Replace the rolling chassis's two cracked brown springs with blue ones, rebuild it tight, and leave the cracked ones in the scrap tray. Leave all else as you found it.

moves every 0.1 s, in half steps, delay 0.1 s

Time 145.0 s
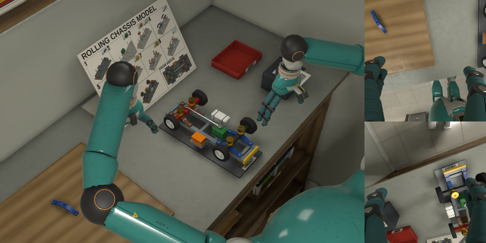C548 R570780515500600500416500446126t500425646i512574647m488574647e639750523 L461764473500600500584500554126t500575645i512426647m488426647e453734404

hold
B503497503
B509490510
B518482519
B525476526
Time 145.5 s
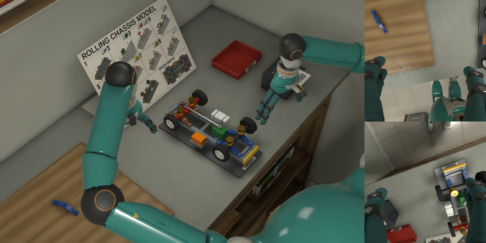C548 R568779517500600500417500444126t500425646i512574647m488574647e638750525 L460764473500600500583500556126t500575645i512426647m488426647e453734404

B527474528
B525476525
B519482520
B510490511
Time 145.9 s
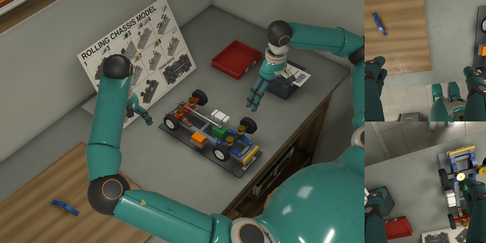C548 R562780532500600500421500438126t500425646i512574647m488574647e630750544 L457764479500600500578500562126t500575645i512426647m488426647e456734409

hold
B500500500
B500500501
B501499502
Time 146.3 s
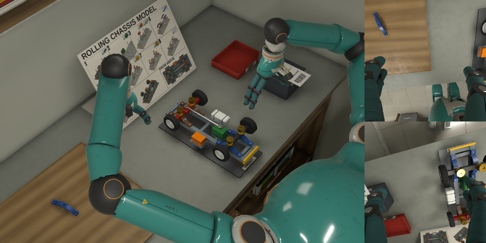C548 R560779533500600500422500437126t500425646i512574647m488574647e628750549 L457764479500600500578500563126t500575645i512426647m488426647e456734410

B503497503
B504496504
B504496504
B505495505
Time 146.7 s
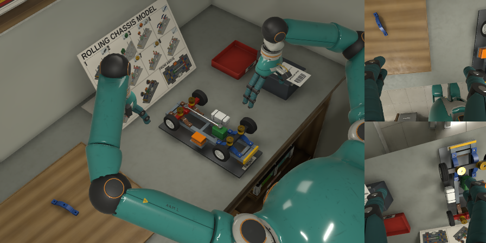C548 R559780535500600500423500436126t500425646i512574647m488574647e627750550 L456764480500600500577500564126t500575645i512426647m488426647e457734410

B505495505
B505494506
B506494506
B507494507
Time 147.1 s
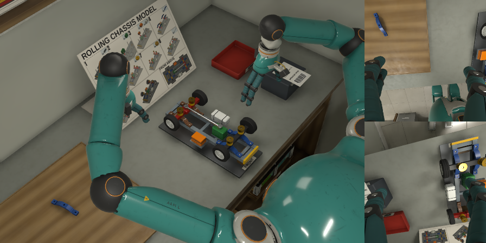C548 R558780538500600500424500435126t500425646i512574647m488574647e625750554 L456764481500600500576500565126t500575645i512426647m488426647e457734411

B507494507
B507493507
B507492508
B507492508
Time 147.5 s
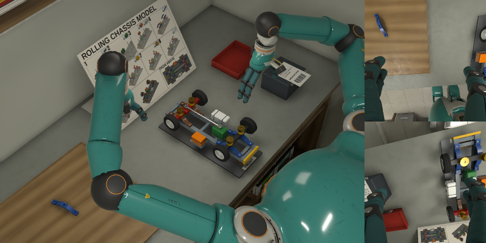C548 R556780541500600500425500433126t500425646i512574647m488574647e623750559 L455764482500600500575500567126t500575645i512426647m488426647e458734413

B507493508
B508493508
B508492508
B508492508
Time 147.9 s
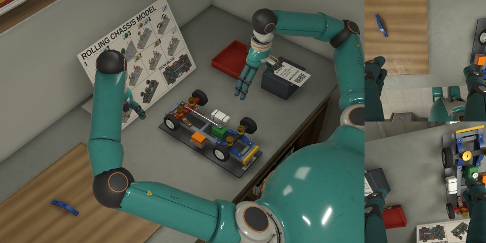C548 R553780545500600500427500432126t500425646i512574647m488574647e620750564 L453764483500600500573500568126t500575645i512426647m488426647e458734414

B507492508
B507493508
B507493508
B507493507
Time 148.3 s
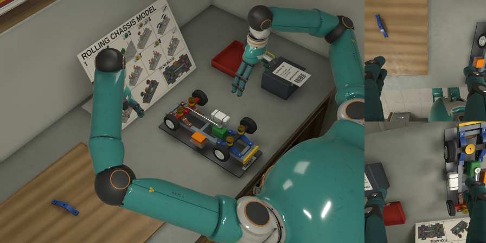C548 R551780549500600500429500430126t500425646i512574647m488574647e617750570 L453764485500600500571500570126t500575645i512426647m488426647e459734415

B507493507
B506494507
B505495506
B505495505
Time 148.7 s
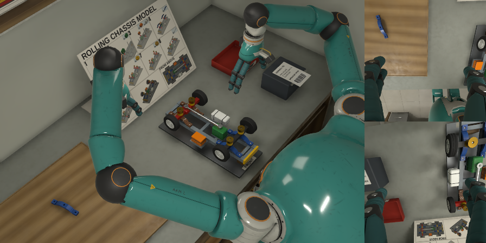C548 R548780552500600500430500428126t500425646i512574647m488574647e614750574 L452764486500600500570500572126t500575645i512426647m488426647e459734417

B505495505
B504496505
B504496504
B503497503
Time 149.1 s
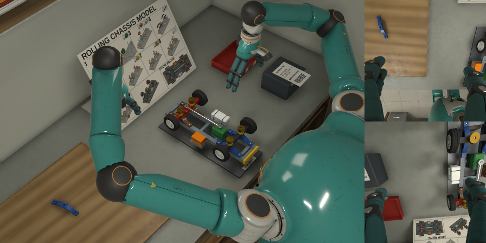C548 R546780554500600500431500427126t500425646i512574647m488574647e612750577 L451764487500600500569500573126t500575645i512426647m488426647e460734418

B502498502
B502498502
hold
hold
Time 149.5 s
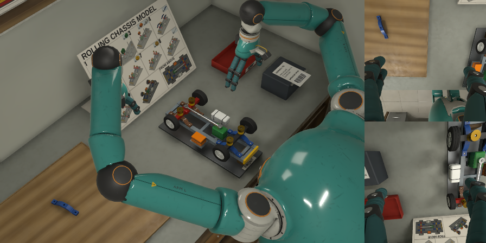C548 R546780555500600500432500427126t500425646i512574647m488574647e611750579 L451764487500600500568500573126t500575645i512426647m488426647e460734418

hold
hold
hold
hold
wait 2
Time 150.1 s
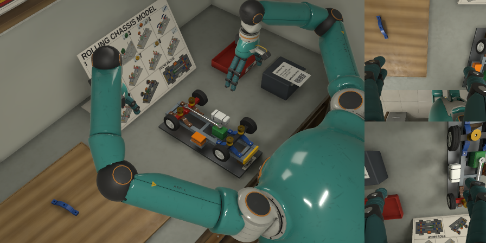C548 R546780555500600500432500427126t500425646i512574647m488574647e610750579 L451764487500600500568500573126t500575645i512426647m488426647e460734418

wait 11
R494502497t500508500i500492500m500492500 L502502502500496500500t500492500i500509500m500509500
R485506491t500512500i500488500m500488500e490492497 L504504504500490500500t500488500i500512500m500512500e504492500
R475510484t500511500i500489500m500489500e482484496 L507508507500482500500t500489500i500511500m500511500e506486500
R468512479500498500500t500509499i500490499m500490499e475482494 L507510509500476500500t500491500i500511500m500511500e504490502
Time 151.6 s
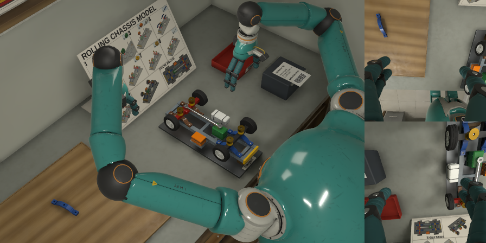C548 R544781554500600500432500427112t500434646i512564647m488564647e609749579 L451765488500600500564500577113t500566646i512436647m488436647e460733418

R462514475t500507500i500489500m500489500e469482495 L509512511500472500500t500493500i500511500m500511500
R460518475500498500500t500506500i500489500m500489500e459494493 L511518511500470500500t500494500i500511500m500511500
R458518473t500506500i500488500m500488500e455502494 L511516513500468500500t500494500i500511500m500511500
R455518472500498502500t500507500i500489500m500489500 L509514515500468500500t500494500i500511500m500511500
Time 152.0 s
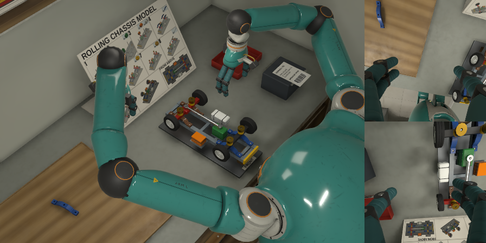C548 R535784548501600500433500426091t500443646i512552647m488552647e602746578 L453768490500600500547500589092t500557646i512448647m488448647e461732419

R453516472t500507500i500489500m500489500 L509512515500468500500t500493500i500511500m500511500
R456514474500498500500t500508500i500488500m500488500 L511514513500468500500t500492500i500511500m500511500
R456516474t500508500i500488500m500488500 L511516513500468500500t500491500i500505500m500505500
R456518474500498500500t500509500i500488500m500488500 L511516513500468500500t500491500i500505500m500505500
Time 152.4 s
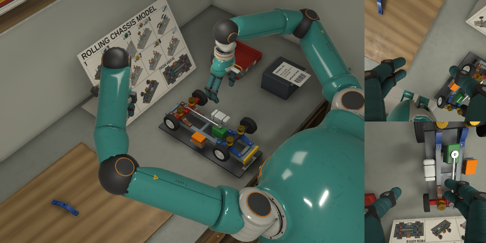C548 R526787542500600500434500425069t500452646i512538647m488538647e591747576 L455771493500600500523500597071t500549646i512461647m488461647e461732421

R458516473t500509500i500495500m500495500 L511516513500468500500t500491500i500504500m500504500
R460514473500498502500t500510500i500495500m500495500 L513514513500468500500t500491500
R462514475t500512500 L511514513502468500500t500496499i500505499m500505499
R466512479500498500500t500503499i500496499m500496499 L511514513502468500500t500485496i500513497m500513497
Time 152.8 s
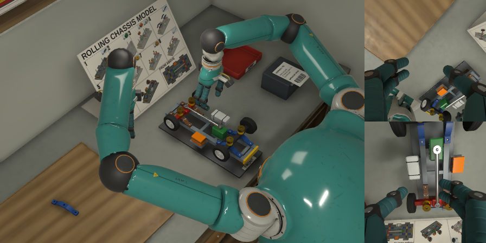C548 R516791536500600500435500424050t500463646i512530647m488530647e581749572 L458774496500600500499500600056t500538646i512465647m488465647e461732423

R474510482t500515496i500486496m500486496 L511514513500468500500t500496499i500503499m500503499
R483508487t500503499i500498499m500498499 L511516515500468500500t500500501i500497501m500497501
R492504495t500515497i500492498m500492498 L511516515500468500500
R498500498t500498502i500507502m500507502 L511514513500468500500
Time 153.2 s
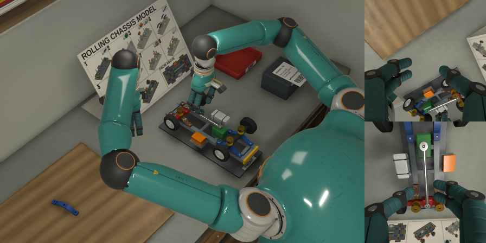C548 R512793533501600500435500424032t500473644i512522645m488522645e575750569 L460777499500600500475500597047t500533645i512469646m488469646e461733425

L511514511500468500500i500498500m500498500
L509516511500468500500
L509516513500468500500e505494512
Ri500501500m500501500e504494502 L511514515500468500500
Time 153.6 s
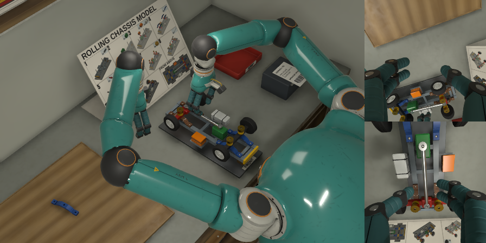C548 R511793533500600500435500424038t500472646i512527647m488527647e575750569 L462781502500600500452500588052t500535646i512466647m488466647e461733428

L513512515500468500500
L511512513500470500500
L509510513500472500500
L509512511500474500500
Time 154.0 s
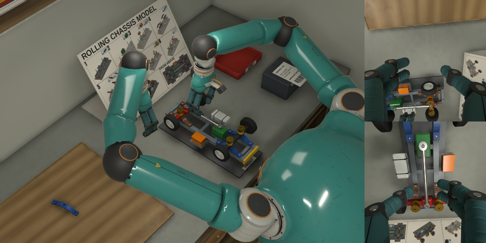C548 R512793533500600500435500424039t500472646i512528647m488528647e575750569 L465784505500600500433500574052t500535646i512466647m488466647e462733431

L507510507500480500500
L504506506500488500500
L502502504500494500500
hold
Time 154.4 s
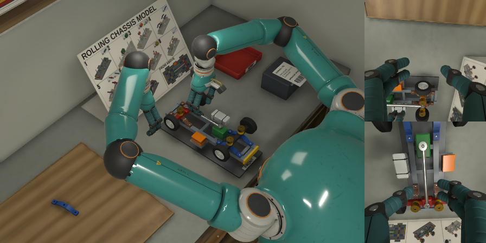C548 R511793533500600500435500424039t500472646i512528647m488528647e575750569 L466785507500600499424500565052t500535646i512466647m488466647e462733432

hold
R500506500
R502512500
R502518500
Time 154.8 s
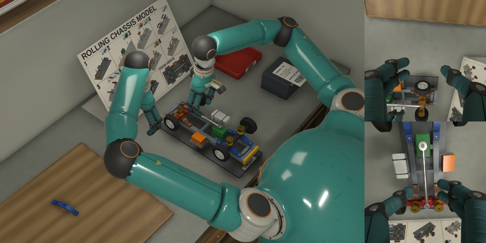C548 R512794533500600500435500424039t500472646i512528647m488528647e575750569 L466785507500600499424500565052t500535646i512466647m488466647e463733433

R502522502500498500500
R502526502
R502526500
R500526500
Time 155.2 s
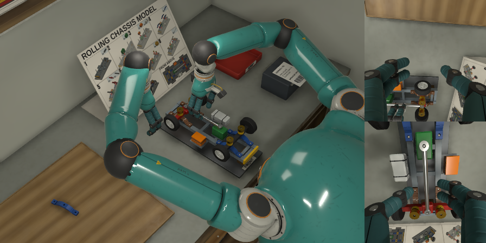C548 R512799533500600500436500423039t500472646i512528647m488528647e575752570 L466785507500600499424500565052t500535646i512466647m488466647e463733433

R500524500
R500518500
R500512500
R500508500
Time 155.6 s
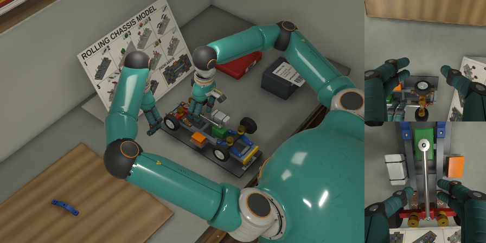C548 R512803533500600500436500423039t500472646i512528647m488528647e576755571 L466785507500600499424500565052t500535646i512466647m488466647e463733433

hold
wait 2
R498500498t500505500i500495500m500495500
hold
Rt500505500i500495500m500495500
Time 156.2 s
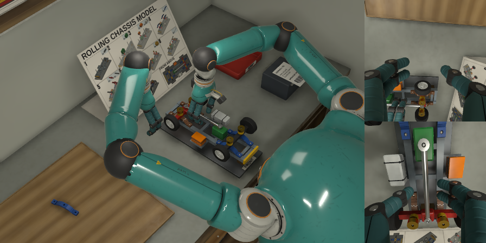C548 R512804533500600500436500423038t500472646i512527647m488527647e575756571 L466785507500600499424500565052t500535646i512466647m488466647e463733433

Rt500505500i500495500m500495500
Rt500505500i500495500m500495500
Rt500505500i500495500m500495500
Rt500505500i500495500m500495500
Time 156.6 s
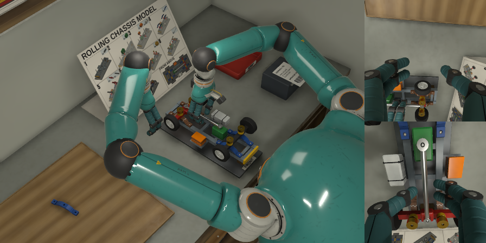C548 R512804533500600500436500423024t500479646i512521647m488521647e575756571 L466785507500600499424500565052t500535646i512466647m488466647e463733433

Rt500505500i500495500m500495500
Rt500505500i500495500m500495500
Rt500505500i500495500m500495500
Rt500505500i500495500m500495500
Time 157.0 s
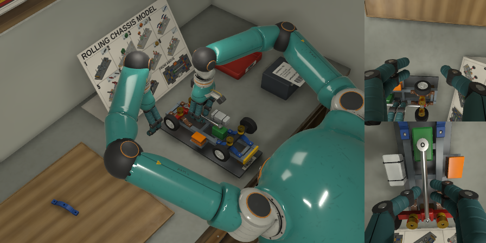C548 R512804533500600500436500423013t500485646i512515647m488515647e575756571 L466785507500600499424500565052t500535646i512466647m488466647e463733433

Rt500505500i500495500m500495500
Rt500503500i500495500m500495500
Rt500505497i500496498m500496498
R500498500t500513493i500491495m500491495
Rt500520489i500486493m500486493
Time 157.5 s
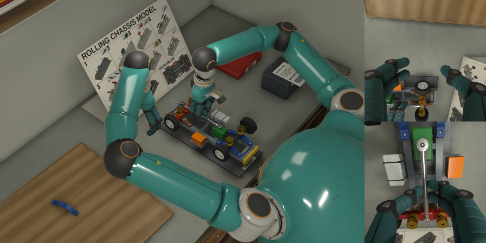C548 R512804533500600500436500423005t500489646i512511647m488511647e575756571 L466785507500600499424500565052t500535646i512466647m488466647e463733433

R500496500t500521489i500485493m500485493
R500494500
R500494500t500519490i500485493m500485493
R500494500
